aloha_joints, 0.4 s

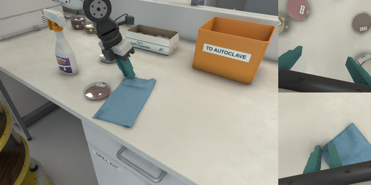R joints -10 53 0 69 -7 39 -25, 810 -15 920, 33 13 -94, 60 -80 10, 18. L joints 8 26 -2 78 -9 74 -8, 632 291 1097, 0 0 -100, 0 -100 0, 110. Camera 750 -605 1286, 13 78 -61, 99 -17 -1
[0.144, 0.460, -0.032, 1.365, -0.149, 1.290, -0.134, 1.00, -0.178, 0.920, -0.002, 1.213, -0.116, 0.685, -0.433, 0.17]

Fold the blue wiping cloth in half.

[0.144, 0.461, -0.032, 1.363, -0.149, 1.291, -0.133, 1.00, -0.054, 0.871, 0.128, 1.169, -0.083, 0.805, -0.658, 0.37]
